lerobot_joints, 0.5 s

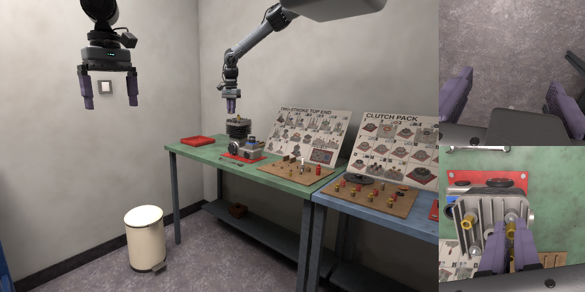R joints 85 19 -134 50 -50 23 -149, 613 -291 255, 0 0 -100, 98 18 0, 12. L joints 8 84 -22 117 -80 -11 118, 325 458 362, 0 0 -100, 0 -100 0, 94. Torso joints 697. Base. Camera -265 686 403, 68 -68 -25, -71 -70 -1
{"right_j1.pos": 85.3, "right_j2.pos": 19.2, "right_j3.pos": -133.5, "right_j4.pos": 50.4, "right_j5.pos": -50.0, "right_j6.pos": 22.8, "right_j7.pos": -148.7, "right_grip.pos": 13, "left_j1.pos": 8.3, "left_j2.pos": 84.4, "left_j3.pos": -22.0, "left_j4.pos": 117.2, "left_j5.pos": -80.4, "left_j6.pos": -11.2, "left_j7.pos": 117.8, "left_grip.pos": 100, "t1.pos": 697.0, "forward.pos": 0.0, "left.pos": 0.0, "turn_left.pos": 0.0}

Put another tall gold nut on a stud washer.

{"right_j1.pos": 84.5, "right_j2.pos": 19.0, "right_j3.pos": -133.7, "right_j4.pos": 49.6, "right_j5.pos": -49.5, "right_j6.pos": 22.8, "right_j7.pos": -148.8, "right_grip.pos": 0, "left_j1.pos": 8.2, "left_j2.pos": 84.4, "left_j3.pos": -22.0, "left_j4.pos": 117.2, "left_j5.pos": -80.3, "left_j6.pos": -11.2, "left_j7.pos": 117.7, "left_grip.pos": 100, "t1.pos": 696.9, "forward.pos": 0.0, "left.pos": 0.0, "turn_left.pos": 0.0}
